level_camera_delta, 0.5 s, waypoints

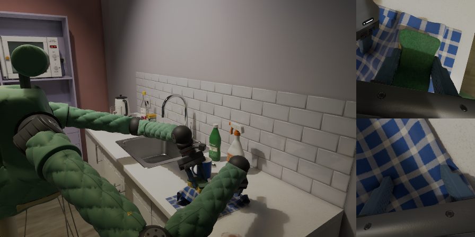R 230 604 966, -2 87 49, 100 0 5, 74. L 89 511 899, 36 86 -36, -80 8 -59, 46. Camera 1533, 0 26 97, 100 0 0

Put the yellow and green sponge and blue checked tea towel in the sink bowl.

R501503500499501500471 L500500500500500500498
